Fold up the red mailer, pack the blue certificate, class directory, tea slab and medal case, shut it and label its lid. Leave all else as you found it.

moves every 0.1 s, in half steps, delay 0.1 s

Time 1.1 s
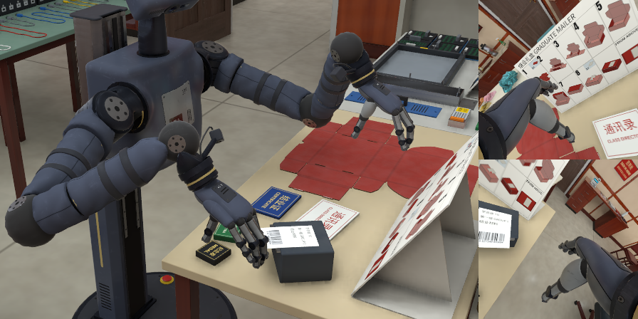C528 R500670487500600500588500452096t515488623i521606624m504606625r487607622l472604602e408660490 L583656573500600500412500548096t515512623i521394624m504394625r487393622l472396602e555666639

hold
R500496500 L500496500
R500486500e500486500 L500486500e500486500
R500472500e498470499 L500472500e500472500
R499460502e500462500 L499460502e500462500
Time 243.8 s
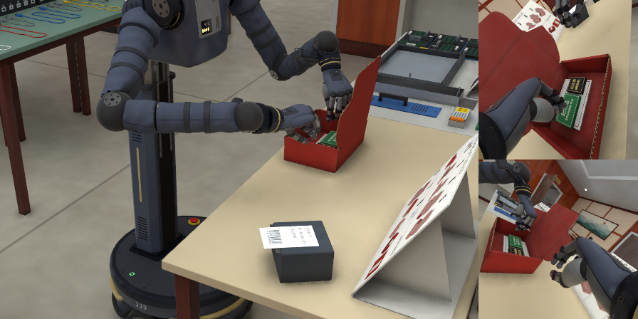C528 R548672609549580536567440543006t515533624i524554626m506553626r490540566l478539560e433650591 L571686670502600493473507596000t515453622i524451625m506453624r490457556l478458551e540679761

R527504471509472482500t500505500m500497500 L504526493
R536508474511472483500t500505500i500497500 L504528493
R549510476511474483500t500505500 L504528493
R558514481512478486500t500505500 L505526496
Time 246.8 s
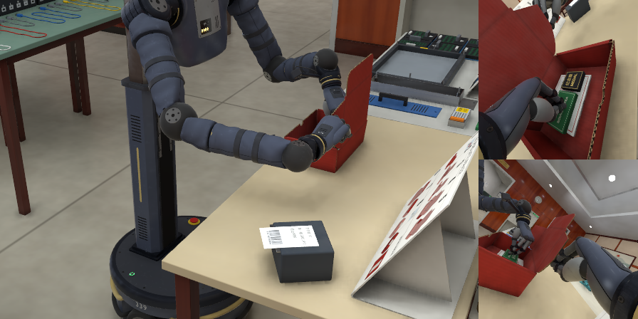C528 R565675616550562561539422548000t515547622i524550625m505546623r490543556l478542551e461661601 L573697668503599490473510596000t515453622i524453624m506453624r490457556l478458551e536681763

R476494533502506501500
R488490536500508500500e454508496
R497486539500508500500
R506484540502510501500
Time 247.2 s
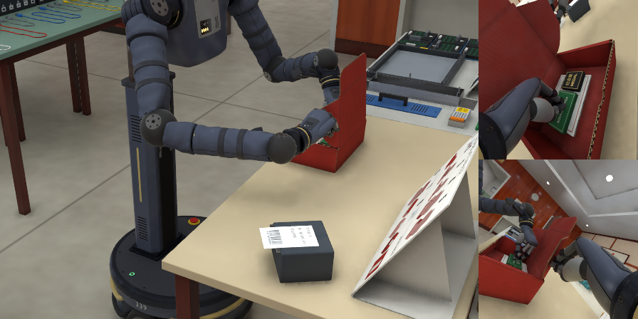C528 R560673623553562558541421546000t515547622i523550625m505546623r490543556l478542551e451664601 L573697668503599490473510596000t515453622i524453624m506453624r490457556l478458551e537681763

R513484539502514501500
R518486539502520501500
R521488538500526500500
R524492535500530500500
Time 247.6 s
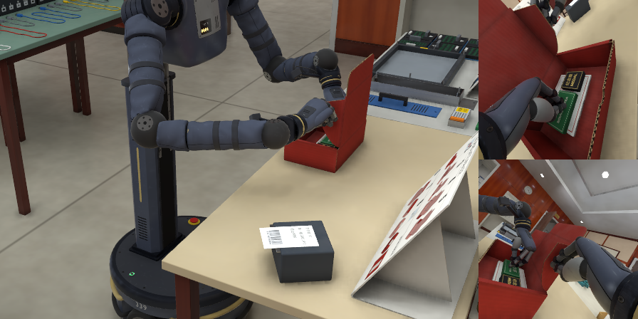C528 R562670631560562551547421540000t515547622i523549625m505546623r490543556l478542551e446665602 L573697668503599490473510596000t515453622i524453624m506453624r490457556l478458551e537681763

R528496533500532500500
R530500529500532500500e492490489
R527502526500528500500
R519502515501518498500
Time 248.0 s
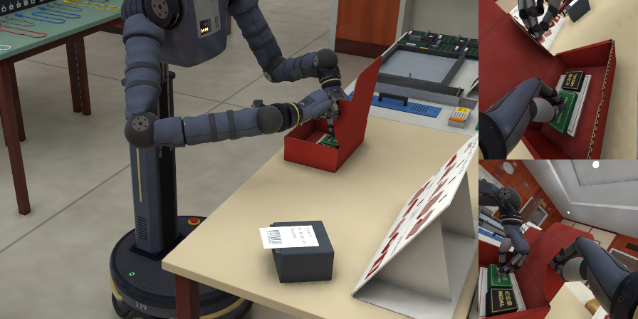C528 R567669637569562537554422530000t515548622i524550625m505546623r490543556l478542551e444665601 L573697668503599490473510596000t515453622i524453624m506453624r490457556l478458551e537681763

hold
hold
R501502498
R479500500501504503500
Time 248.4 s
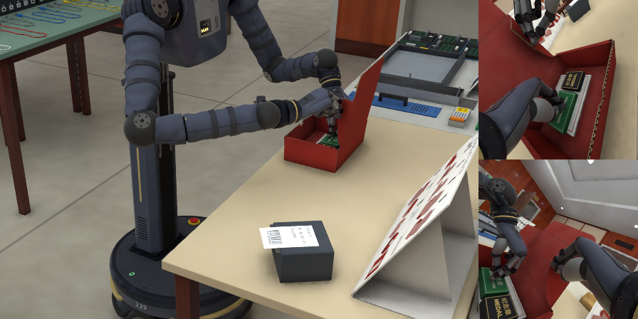C528 R568668638572561532556421525000t515548622i524550625m505546623r490543556l478542551e444663599 L573697668503599490473510596000t515453622i524453624m506453624r490457556l478458551e537681763

R457496504500510504500
R445492505498512504500e469388425
R442492503498514504500e471394439
R442496503500514504500e467426464 L501540507
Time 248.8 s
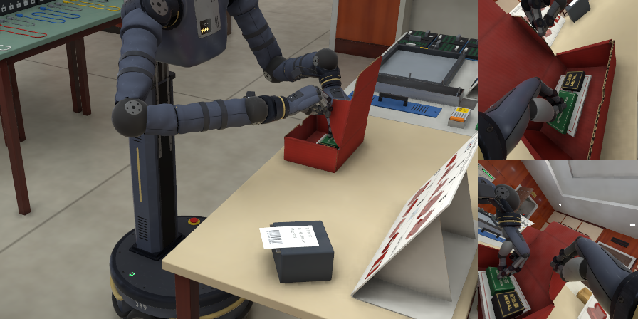C528 R558666639574562526559422521000t515548622i524550625m505546623r490543556l478542551e437644587 L573697668503599490473510596000t515453622i524453624m506453624r490457556l478458551e536681763

R448500504500512504500
R470500500
R494502499499502502500
hold
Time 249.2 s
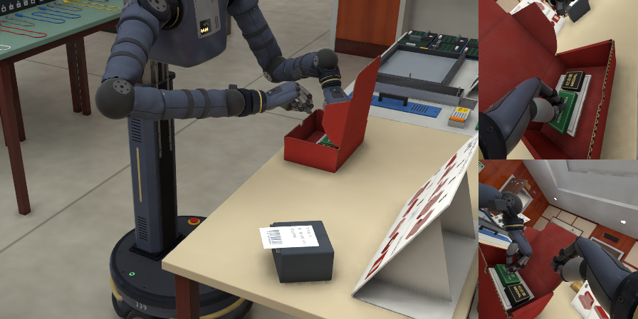C528 R548666640574564520562423517000t515548622i524550625m505546623r490543556l478542551e432637584 L573697668503599490473510596000t515453622i524453624m506453624r490457556l478458551e537681762

R507502499
R507498499500502500500t504526485 L501536507t504474485i495513494
R508478506501510498500t502514492i498493496m500498497r500499502l500499501 L500518504t503486492i498505497m500504496r500501502l500501501
R509458514501520498500t500490501i501511501m501516502r500499504l500499503 L499494506506502501500t500510501i501489501m500487501r500501504l501501502
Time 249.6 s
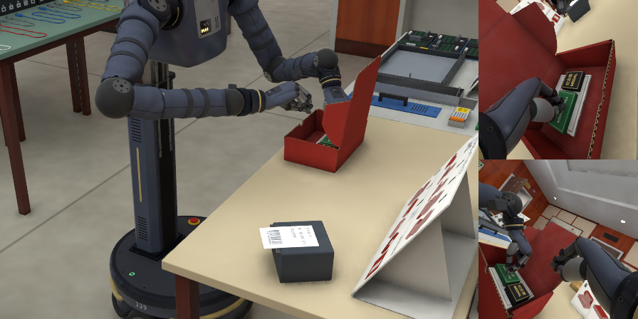C528 R548665640574564520562423517000t515548622i524550625m505546623r490543556l478542551e432637584 L573697668503599490473510596000t515453622i524453624m506453624r490457556l478458551e537681762

R509450518501526498500t500472503i501524501m501527503r500496507l501497506 L495470509504508502500t500524503i501475502m501475503r500503507l501502507
R505448521501528498500t499471504i500519501m501523502r500498508l501498507 L490444515500514500500t499528503i500479501m500480502r500502507l500502505e519486499
R506448519499528497500t499478502i499516500m500516501r500499505 L484436526501522498500i500484500m500485501r500501505l500501503
R514452516498528499500i499507499m500507500r500501503 L482442534500530496500i498494499r500500502l500500502
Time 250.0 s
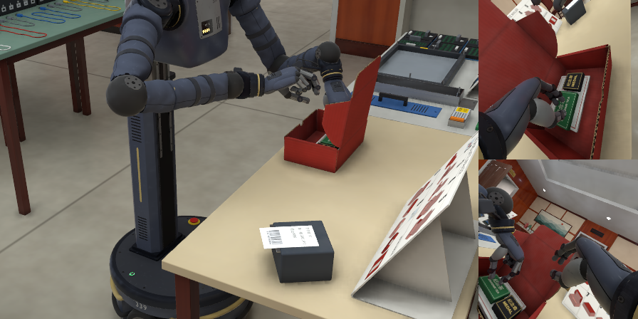C528 R550655643578563507562422505028t515526625i525569626m506569626r490540563l479539557e439635583 L572690670501600493478508597025t515472624i525432626m507432626r490460563l479460557e540679762

R524458515501526503500 L491462538499534493500r500500502
R534460513501526503500r500500501l500500501 L498482538498534490500i499499500
R545464508500528504500 L501496537499532488500l500500501
R552468509502526505500e592534540 L501500532498530487500
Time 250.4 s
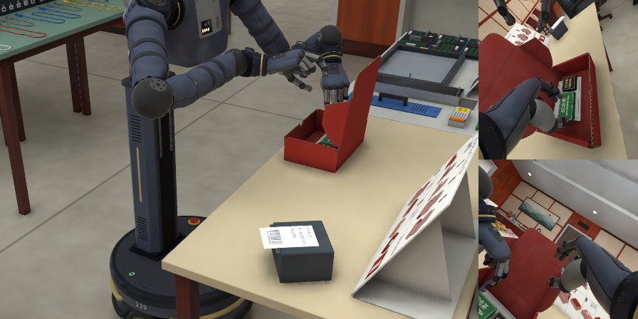C528 R555645645577563491563423492043t515518625i524576625m506576626r490541566l479539559e455638585 L570682677505599491502509600040t515481624i524426625m506426626r490460566l478460558e545675769

R546474511502518505500e556598570 L502502526497524492500
R535486503500516504500e527620582 L500502521499518493500
R526492493501516503500e524576565 L501500516499516493500
R527488496501514503500e537530542 L501500516498516495500
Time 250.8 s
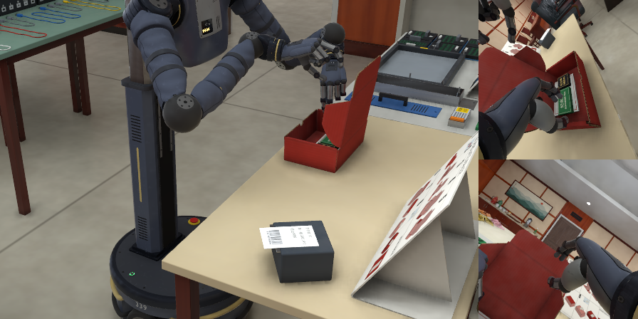C528 R565640646571567480564426481044t515517625i524576625m506576626r490540566l478539560e471656601 L570682684512599488523509597041t515481624i524426625m506426626r490460566l478461559e546672777

R540484501500516504500 L502502522497520492500
R554478504502522505500 L503502529497526489500
R561476505502524505500e579500560 L503508533498528487500
R559482504502522505500e566506567 L502516530498526490500
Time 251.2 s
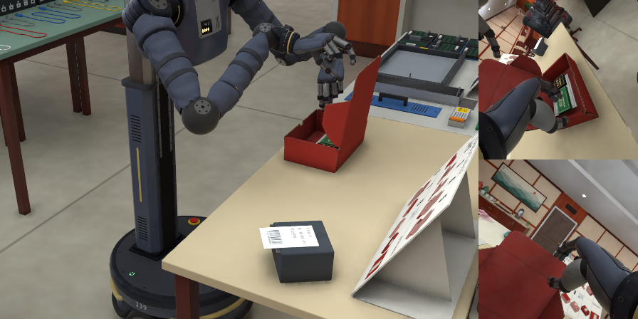C528 R573637646566570472564428472044t515517625i524576625m506576626r490540566l478539560e481656607 L571681688516598485537509593041t515481624i524426625m506426626r490460566l478461559e546671781

R545498497502514505500e542504545 L500526518499516493500
R531514489501506503500 L499536506499506497500
R524522485 L498542499
R520524488 L501542498
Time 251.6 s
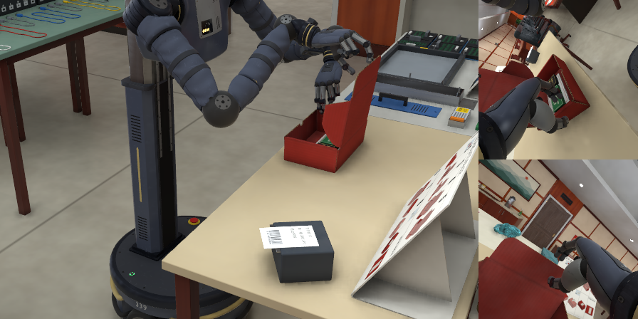C528 R583636645560572466563431465044t515517625i524576625m506576626r490540566l478539560e491657617 L571687692519596481549507587041t515481624i524426625m506426626r490460566l478461559e545670786

R513518493 L500530500
R506508497
hold
R498500499 L498500499
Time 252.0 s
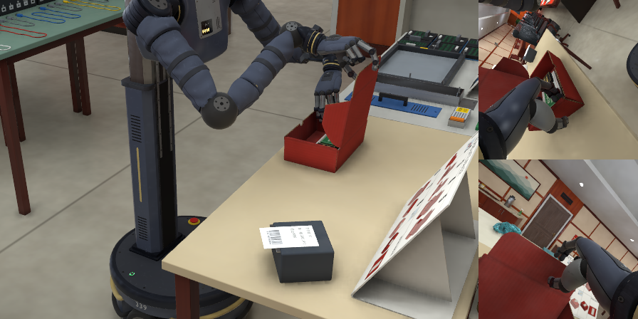C528 R586640643560572466563431465044t515517625i524576625m506576626r490540566l478539560e490658617 L571693692519596481549507587041t515481624i524426625m506426626r490460566l478461559e542672787

hold
hold
Rt500506500i500495500m500494500 Lt500495500i500505500m500506500
hold
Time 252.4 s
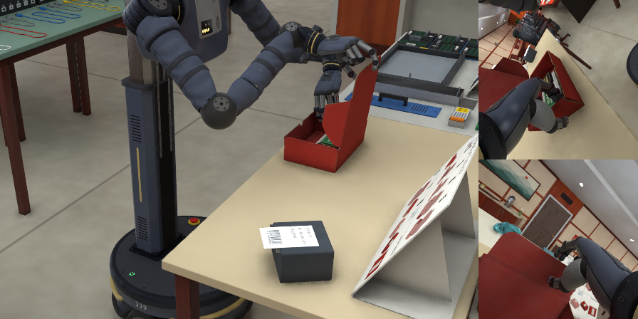C528 R586640643560572466563431465044t515517625i524576625m506576626r490540566l478539560e490658617 L571693692519596481549507587040t515481624i524426625m506426626r490460566l478461559e542672787

Rt500506500i500495500m500494500 Lt500495500i500505500m500506500
Rt500505500i500495500m500494500 Lt500496500i500506500m500506500
Rt500505500i500495500m500494500 Lt500496500i500505500m500506500
Rt500505500i500495500m500494500 Lt500496500i500506500m500506500
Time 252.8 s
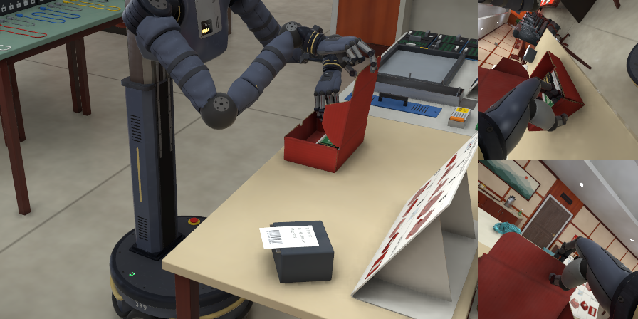C528 R586640643560572466563431465028t515525625i524569625m506568626r490540566l478539560e490658617 L571693692519596481549507587026t515475624i524433626m506435626r490460566l478461559e542672787

Rt500505500i500495500m500494500 Lt500496500i500506500m500506499
Rt500505500i500495500m500494500 Lt500496500i500506500m500506500
Rt500505500i500495500m500494500 Lt500496500i500506500m500506500
Rt500506500i500495500m500494500 Lt500496500i500506500m500505500
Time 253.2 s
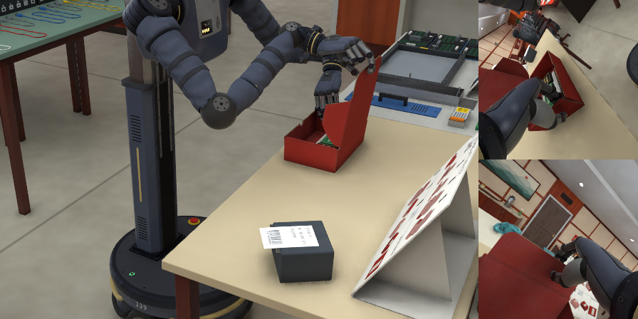C528 R586640643560572466563431465016t515530625i524563626m506560626r490540566l478539560e490658617 L571693692519596481549507587014t515470624i524441626m506442626r490460566l478461559e542672787

Rt500506500i500494500m500494500 Lt500495500i500506500m500501499
Rt500501500i500499500m500494500 Lt500495500i500507499
Rt500505498i499497499m500498498 Lt500495500i500501499
Rt502520493i498491496m499492495r500500498l501501498 Lt501491497i498507497m499507498r500500499l501500500
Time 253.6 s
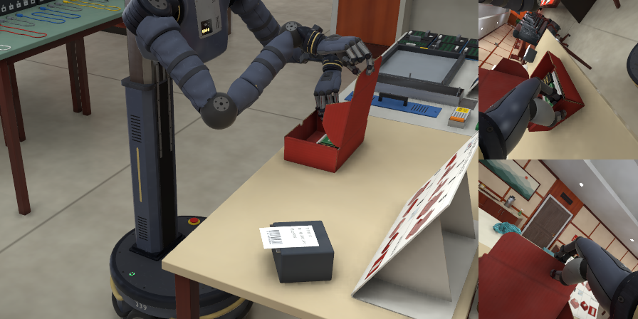C528 R586639643560572466563431465010t515532625i524560626m506555626r490540566l478539560e490658617 L571693692519596481549507587008t515466625i525445626m507443625r490460566l478461559e542672787

Rt504533486i497485494m499487492r500500497 Lt502478491i496514495m499513495r500500497l501500498
Rt505537482i497482493m499484491l501500497 Lt504467483i495520491m499518491
Rt504533483m499483490r500500497l501500497 Lt504466483i495519491r500500497l501500497
Rr500500497 L499506502t505465483i495520491m500517491r500500497
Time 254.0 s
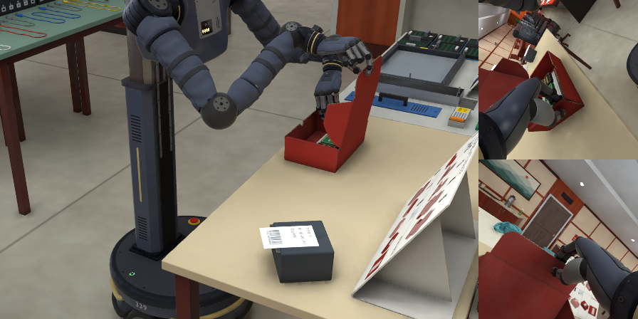C528 R586640643560573466563431464001t515539623i523556624m505554625r490540563l479539557e490658617 L571693692519596481549507587004t514465624i523446626m504446625r490460564l479460557e542672787

R496500500497502494500m500483490r500500497l500500498 L499508502i495519491m502517490r500500497l500500498
R482504509489502483500r500500497l500500498 L499508502r500500497l500500498
R468510517484500474500 Li493519491r500500497l500500498
R463516519484500471500r500501497l500501498
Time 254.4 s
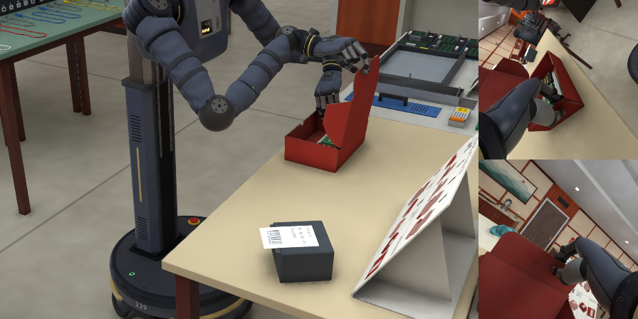C528 R583640645567564462555423468000t515540623i524556624m507554625r490540559l479539554e486661616 L571693692519596481549508587004t515465624i525447626m507446625r490460560l479460554e542672787

R466522518484500474500 Lm498516491r500499498l500499498
R468528517484500474500t503529485l500501498
R472534515484500474500
R478542511484500471500m497482489r499501499l500501499 Lr499499499l500499499
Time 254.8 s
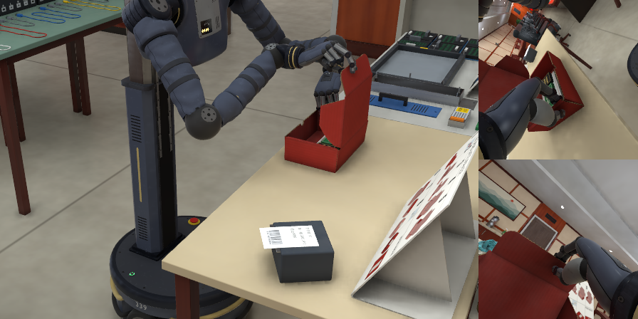C528 R575642649578544456538410478000t516542622i524556625m507554625r490541557l479541552e478667616 L571693692519596481549508587004t514465624i523447626m508446625r490460558l479459552e542672787

R485546508480500469500
R489554503480500469500t503524488i497484493m497480488l500501499e475512500
R495558502483500473500m497479487r500501499e483508502 Lt507465482r500499499l500499499
R501560498486500479500e491510509
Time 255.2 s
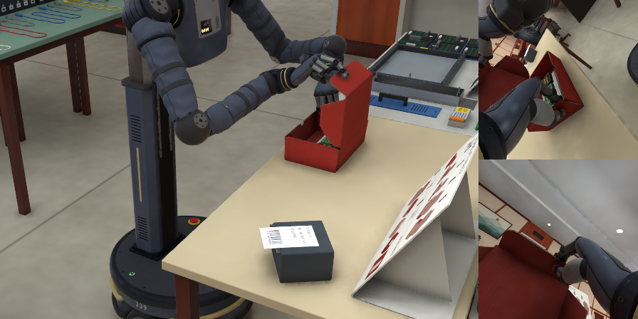C528 R572649651586518451515402491000t516543622i525555624m507555625r490542556l478542551e473670616 L571693692519596481549508587004t514465624i523447626m508446625r490459557l478458551e542672787

R506556497491500484500e497510510
R510550494494500490500t503526486i495487494r500501500e502506510 Lt508465482m497517490r500498499
R515544490497500494500
R517544489497500496500
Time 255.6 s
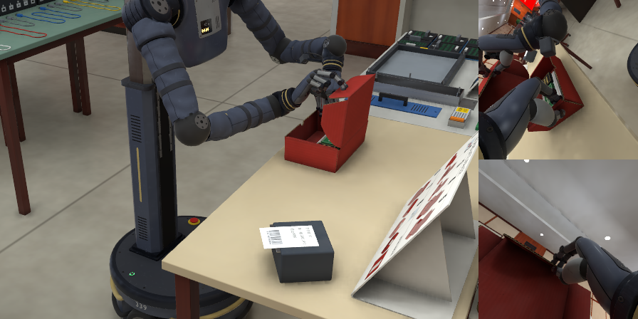C528 R574656650587505451505400497000t515541623i523554624m505555625r490543556l478542551e473671618 L571693692519596481549508587003t514464624i523446626m507446625r490457556l478458551e542672787

R517544489498500499500m499481490
R514536491t504530483m499481490
hold
hold
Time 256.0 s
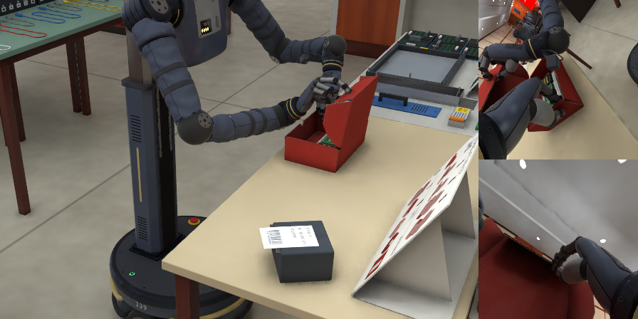C528 R576659649587499450499400500001t516542622i523557625m509560626r490543556l478542551e475671620 L571693692519596481549507587003t514464624i523447626m507446625r490457556l478458551e542672787

R503524499
hold
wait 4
R499518502504500514500
R490500506508500523500
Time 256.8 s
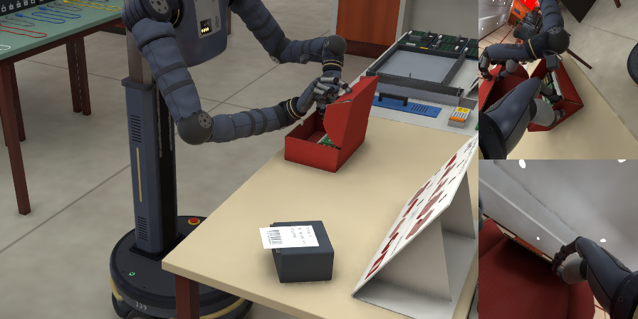C528 R576659649587501450500400499001t516543622i523558625m510560626r490543556l478542551e475671620 L571693692519596481549508587003t514464624i523447626m507446625r490457556l478458551e542672787

R481482510514500530500
R480468512517500532500e482500486
R485462508517500532500e494496490
R495458502516500533500e506494494 Lt509465483m498518490
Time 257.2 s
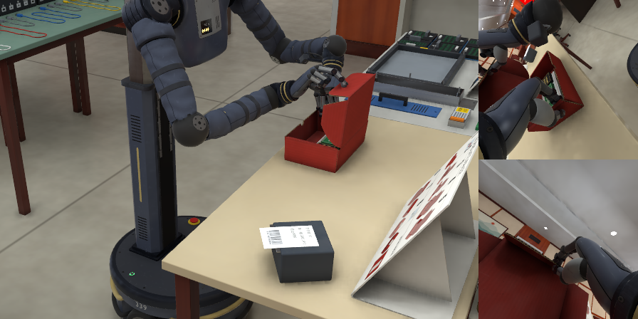C528 R572652651584523452519403488000t516544622i523556625m510557626r490543556l478542551e472671617 L571693692519596481549508587003t514464624i523446626m507446625r490457556l478458551e542672787

R500462500514498530500t504526486i498484493m495482491
R500478500509498516500
hold
R500500500
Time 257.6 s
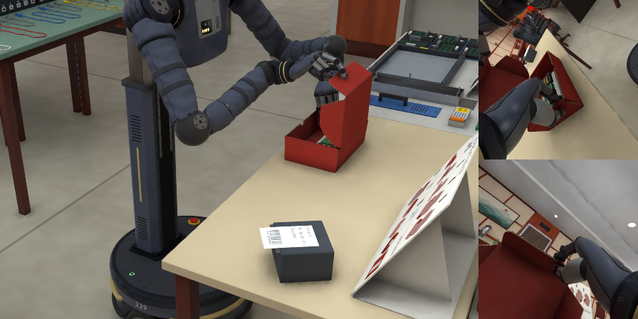C528 R572647651581537454532407481000t516544621i525556625m509556626r490543556l478542551e473670617 L571693692519596481549507587004t514464624i523447626m506446625r490457556l478458551e542672787

hold
Rt502517492i497490496m496488494 Lt506476491i498513495m499512494
Rt500504498i499498499m499497499 Lt501494499i500503499m500503499
Rt500499500i500501500m501501500 Lt500501500i500499500m500499500
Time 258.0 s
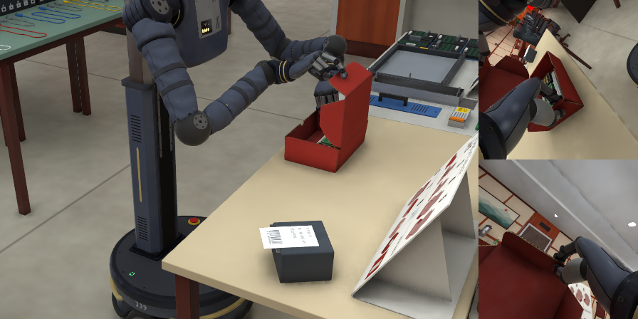C528 R572647651581537454532407481000t516544622i524557625m508557626r490543556l478542551e473670617 L571693692519596481549508587005t514465624i524446626m505446625r490457556l478458551e542672787

Rt500498500i501502500m501502500 L500508500t500502500i500498500m501498500
Rt500497500i501503500m501503499 Lt501503500i500497500m500497500
Rt500494501i500505500m500506499r500500501l500500501 Lt501504500i500493500m500494500r500501501l500501501
Rt499483502i499514500m499515499r500498503l500498504 Lt501512499i499484499m500486499r500502504l501502503
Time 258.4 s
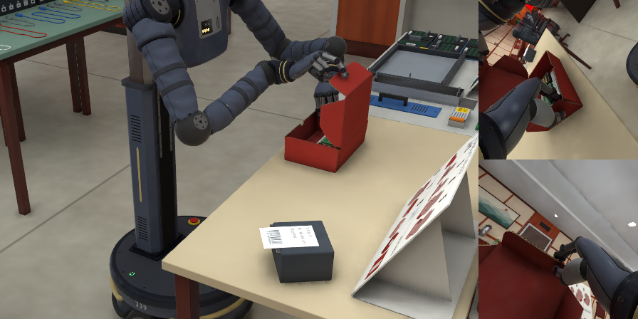C528 R572647651581537454532407481006t516540622i525561625m510561626r490543556l478542551e473670617 L571694692519596481549507587012t514469625i523442626m506442626r490457556l478458551e542672787

Rt499479502i499517500m499517499l500499503 Lt501515500i499484500m500482500r500501503l501502506
Rt499483502i499513500m498512500r500498506l501498505 Lt501511500i500486499r500502506l500501503
Rt500490501i499505500m498505500r500499505l500500503 Lr500501504
Rr500500504l500500503 Lr500500504l500500502
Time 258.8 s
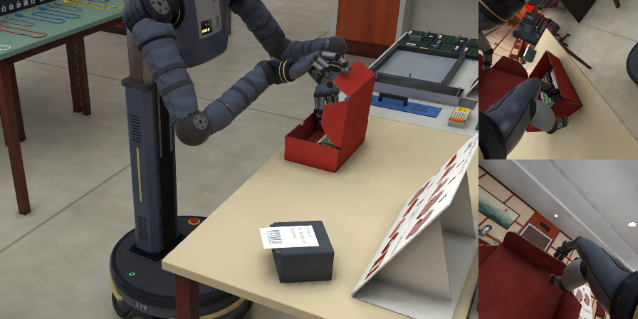C528 R572647651581537454532407481042t515520624i524577625m508577625r490540562l478540556e473670617 L571694692519596481549507587043t515482624i523425625m506424626r490460562l478460555e542672787

Rt500498500m499500500r500500502l500500502 Lr500500503
Rr500500502
Rr500500502l501500501 Lr500500502l500500502
R496498503499500502500l501500501 L500494500r500500501
R484490509502500505500r500500501 L502474501500502500500
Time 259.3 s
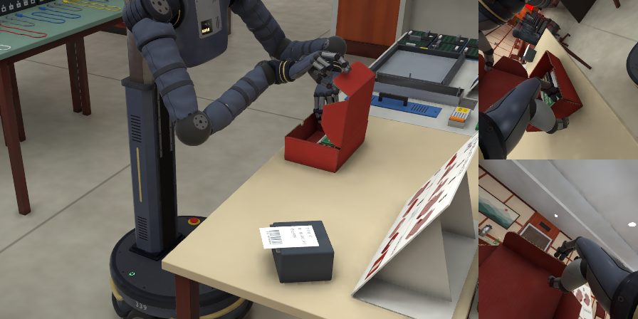C528 R572647651581537454532407481044t515518624i524576625m507577625r490540565l478540558e473670617 L571694692519596481549507587045t515483624i523424625m506424626r490459565l478460558e542672787

R473484517505502507500l500499501 L502454501e516492491
R469480520505502507500 L502446501l501501501
R471482512504498509500 L507446504499498502500
R473490490503488511500 L518452514500486509500
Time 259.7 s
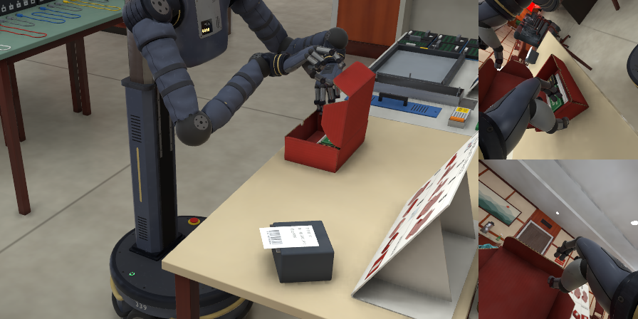C528 R566644655578543455537410479044t515518624i524576625m507577625r490540566l478539559e473671619 L572684692519596481549508587045t515483624i523424625m506424626r490459566l478461559e546669785

R476498474502478513500 L525458522499474515500
R475498466503474515500 L528458524498470517500
R475498466503474515500 L530458525498470517500
R477498467502474513500 L530458525500470518500
